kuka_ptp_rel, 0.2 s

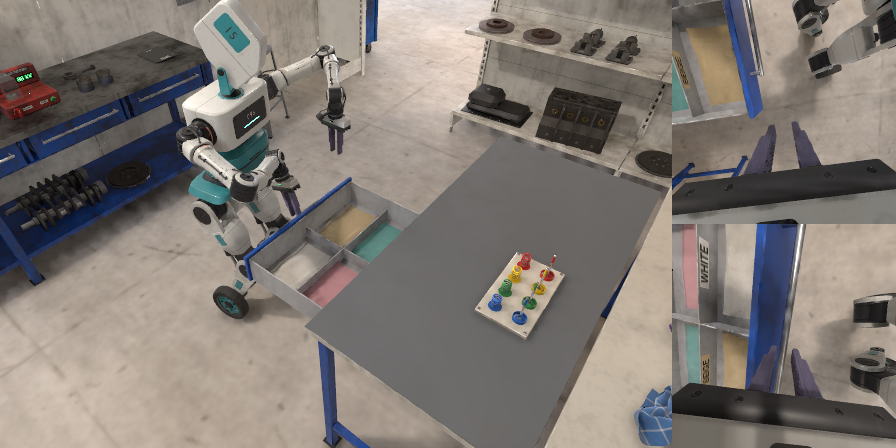R joints 82 19 -109 124 -126 87 33, 355 -60 776, 33 -7 -94, -92 19 -34, 27. L joints 115 61 -114 122 99 -82 -44, 381 259 912, 0 0 -100, -98 20 0, 30. Torso joints 319. Base. Camera 1224 -1258 2052, -36 64 -67, 88 47 -2

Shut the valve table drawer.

R: PTP_REL {A1 -0.88, A2 0.00, A3 -0.87, A4 -1.50, A5 -1.21, A6 -1.09, A7 -0.67}
